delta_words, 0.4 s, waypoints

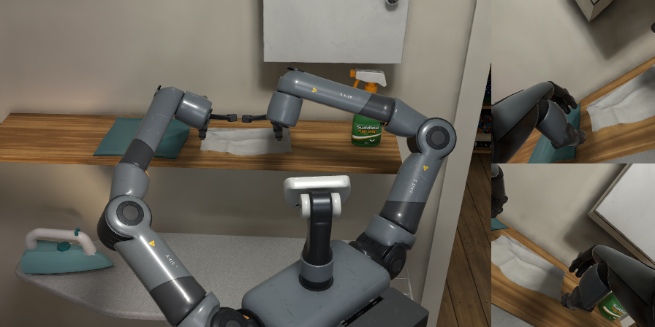R 72 793 1409, 3 92 38, 11 -39 92, 44, tips 17 16 124, 26 77 125, 6 77 124, -15 77 121. L -136 795 1423, -5 92 39, 11 39 -91, 44, tips 17 -16 123, 26 -77 124, 6 -77 124, -15 -77 121. Camera 2200, -1 54 84, 100 2 0

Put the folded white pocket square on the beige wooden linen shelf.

R left 5 up 10 near 48 tipnear 2 close 1t500500499i500501500r500500500 L left 4 up 10 near 48 tipnear 3 close 1t500500500i500500500m500499501r500500500
